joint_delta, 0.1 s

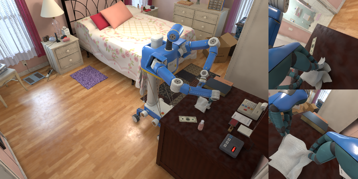R joints 78 38 -71 56 123 -76 -61, 632 -72 920, -17 -2 -98, -3 100 -2, 0, tips 14 41 122, 21 55 124, 4 56 123. L joints 112 42 -120 112 9 -7 76, 514 -62 913, 34 -12 -93, -3 99 -13, 0, tips 13 -41 125, 16 -53 126, 6 -45 63. Torso joints 568. Base. Camera 1011 -1387 2121, -55 51 -66, 69 72 -2

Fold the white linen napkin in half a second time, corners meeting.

R493521510521502506494500t502509497i499494497m500498499 L420553564501455527473500t503482493i504520492m500500500 B500500500
